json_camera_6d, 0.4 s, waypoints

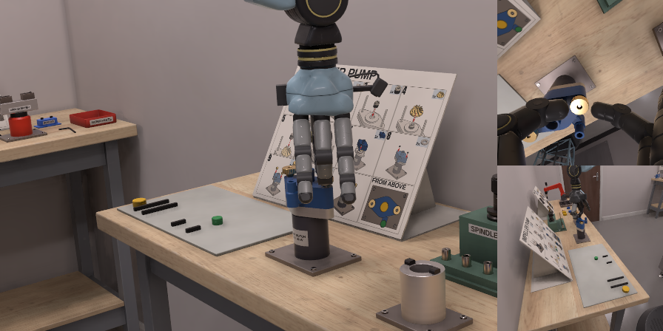R 117 20 1285, 8 97 24, -5 25 -97, 28, tips 0 -27 158, 30 115 165, 0 24 160, -30 125 157. Base. Camera 1334, -8 -97 -24
{"arm": {"position": [0.117, 0.020, 1.285], "rotation": [0.996, -0.062, -0.069, -0.051, 0.248, -0.967], "gripper": 0.028, "thumb": [0.000, -0.027, 0.158], "index": [0.030, 0.115, 0.165], "middle": [0.000, 0.024, 0.160], "ring": [-0.030, 0.125, 0.157]}, "base": [0.000, 0.000, 0.000]}

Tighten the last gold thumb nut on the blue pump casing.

{"arm": {"position": [0.117, 0.020, 1.284], "rotation": [0.995, -0.060, -0.073, -0.056, 0.248, -0.967], "gripper": 0.018, "thumb": [0.000, -0.022, 0.158], "index": [0.030, 0.125, 0.156], "middle": [0.000, 0.019, 0.160], "ring": [-0.030, 0.125, 0.157]}, "base": [0.000, 0.000, 0.000]}
